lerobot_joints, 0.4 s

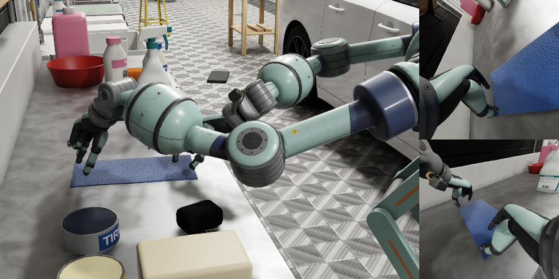R joints 78 -11 -94 75 -151 60 -53, 553 297 935, 11 64 -76, 98 -17 0, 25, tips 15 19 124, 15 74 125, 6 43 75, -10 40 66. L joints 59 41 -36 63 52 -62 -32, 733 436 938, 20 33 -92, -86 50 -1, 32, tips 15 -15 124, 15 -79 126, 6 -43 74, -10 -40 66. Torso joints 393. Camera -75 1180 1419, 50 -78 -37, -85 -53 -1
{"right_j1.pos": 78.3, "right_j2.pos": -11.4, "right_j3.pos": -94.5, "right_j4.pos": 74.5, "right_j5.pos": -150.8, "right_j6.pos": 60.4, "right_j7.pos": -53.1, "right_grip.pos": 26, "right_thumb_x.pos": 15.4, "right_thumb_y.pos": 19.2, "right_thumb_z.pos": 124.1, "right_index_x.pos": 15.3, "right_index_y.pos": 73.9, "right_index_z.pos": 125.5, "right_middle_x.pos": 6.2, "right_middle_y.pos": 43.5, "right_middle_z.pos": 74.5, "right_ring_x.pos": -10.2, "right_ring_y.pos": 40.0, "right_ring_z.pos": 66.4, "left_j1.pos": 59.2, "left_j2.pos": 41.1, "left_j3.pos": -35.9, "left_j4.pos": 62.8, "left_j5.pos": 52.0, "left_j6.pos": -61.8, "left_j7.pos": -32.1, "left_grip.pos": 33, "left_thumb_x.pos": 15.1, "left_thumb_y.pos": -14.6, "left_thumb_z.pos": 124.1, "left_index_x.pos": 15.0, "left_index_y.pos": -79.2, "left_index_z.pos": 125.6, "left_middle_x.pos": 6.4, "left_middle_y.pos": -43.3, "left_middle_z.pos": 74.2, "left_ring_x.pos": -9.7, "left_ring_y.pos": -40.0, "left_ring_z.pos": 66.0, "t1.pos": 392.7}

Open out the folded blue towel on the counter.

{"right_j1.pos": 75.8, "right_j2.pos": -11.9, "right_j3.pos": -96.2, "right_j4.pos": 72.3, "right_j5.pos": -153.2, "right_j6.pos": 58.0, "right_j7.pos": -52.2, "right_grip.pos": 26, "right_thumb_x.pos": 15.8, "right_thumb_y.pos": 19.2, "right_thumb_z.pos": 124.4, "right_index_x.pos": 15.2, "right_index_y.pos": 74.1, "right_index_z.pos": 125.5, "right_middle_x.pos": 5.9, "right_middle_y.pos": 43.5, "right_middle_z.pos": 74.9, "right_ring_x.pos": -10.2, "right_ring_y.pos": 40.0, "right_ring_z.pos": 66.2, "left_j1.pos": 57.1, "left_j2.pos": 40.6, "left_j3.pos": -35.9, "left_j4.pos": 61.5, "left_j5.pos": 51.4, "left_j6.pos": -59.1, "left_j7.pos": -32.3, "left_grip.pos": 33, "left_thumb_x.pos": 14.8, "left_thumb_y.pos": -14.8, "left_thumb_z.pos": 124.8, "left_index_x.pos": 15.0, "left_index_y.pos": -78.9, "left_index_z.pos": 125.6, "left_middle_x.pos": 6.2, "left_middle_y.pos": -43.1, "left_middle_z.pos": 74.5, "left_ring_x.pos": -9.7, "left_ring_y.pos": -40.7, "left_ring_z.pos": 66.2, "t1.pos": 392.7}
